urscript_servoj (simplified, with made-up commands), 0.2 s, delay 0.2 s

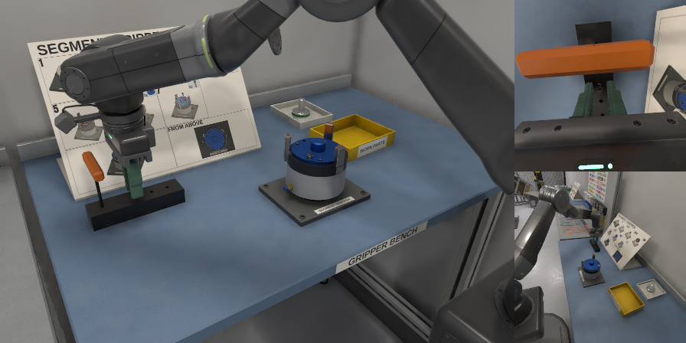R joints -43 60 46 0 73 -47, 608 415 50, 0 0 -100, 100 -1 0, 19. Torso joints 438. Base. Camera -38 579 459, 72 -48 -51, -55 -84 1
servoj([-0.7432, 1.0555, 0.8008, -0.0003, 1.2781, -0.8139])
rq_move(210)
set_torso([0.438])
set_base([0.000, 0.000, 0.0000])

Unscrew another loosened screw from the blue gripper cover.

servoj([-0.7339, 0.9780, 0.8543, -0.0018, 1.3050, -0.4505])
set_base([0.000, 0.000, -0.0001])
